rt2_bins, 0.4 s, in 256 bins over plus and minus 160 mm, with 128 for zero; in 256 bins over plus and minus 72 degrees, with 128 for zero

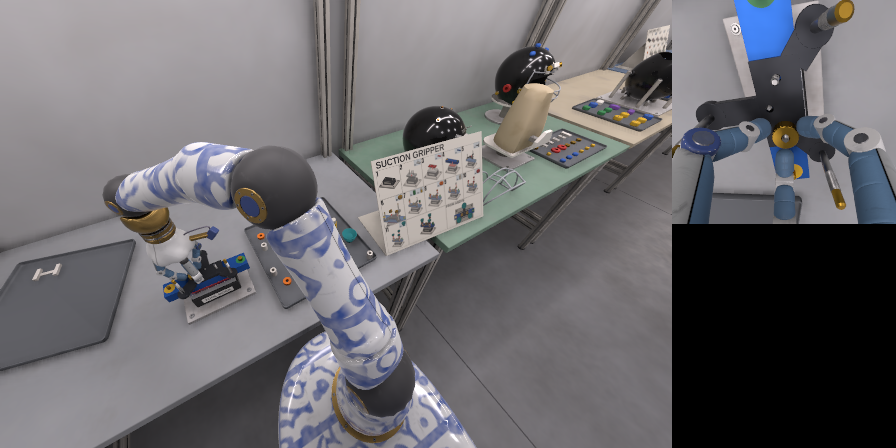R 480 254 119, 0 0 -100, -78 63 0, 27, tips 0 -22 146, 20 10 146, -17 11 146. Base. Head -30 47. Camera 9 111 657, 59 -34 -73, -50 -87 0

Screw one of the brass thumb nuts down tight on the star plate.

0 128 128 128 128 128 183 220 128 132 128 124 126 128 130 126 128 128 128 128 128 128
